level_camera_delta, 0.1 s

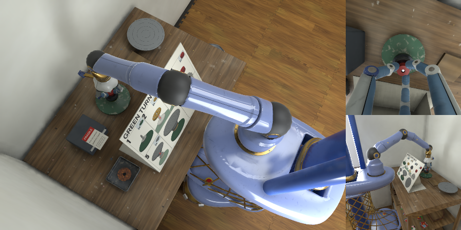R -210 1144 473, 0 100 0, 68 0 73, 21, tips 0 -19 145, 18 4 145, -13 14 146. Base. Camera 1231, 4 95 31, 100 -4 0

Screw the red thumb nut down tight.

R501499499500506500485t501514493i476506491m510474488 B500500500
